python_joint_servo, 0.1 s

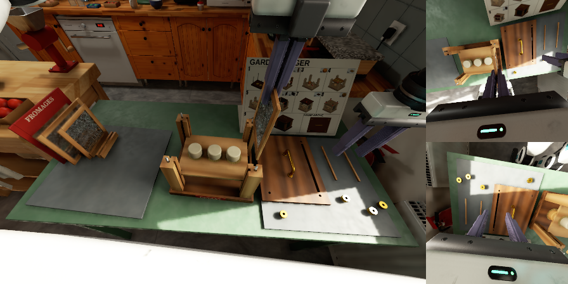R joints 86 68 -76 111 92 -99 41, 415 -330 198, 1 1 -100, -4 100 1, 50. L joints 119 -5 -93 66 -61 97 72, 425 -82 344, 0 1 -100, 0 -100 -1, 5. Torso joints 404. Base. Head 6 53. Camera 144 7 545, 60 6 -80, 10 -99 0
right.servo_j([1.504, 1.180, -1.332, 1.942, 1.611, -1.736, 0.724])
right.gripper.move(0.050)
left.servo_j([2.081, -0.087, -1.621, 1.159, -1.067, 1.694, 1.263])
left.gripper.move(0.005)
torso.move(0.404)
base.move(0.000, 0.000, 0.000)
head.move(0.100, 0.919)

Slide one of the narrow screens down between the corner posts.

right.servo_j([1.504, 1.181, -1.332, 1.943, 1.612, -1.735, 0.723])
left.servo_j([2.065, -0.081, -1.630, 1.191, -1.078, 1.666, 1.279])
left.gripper.move(0.000)
head.move(0.099, 0.919)
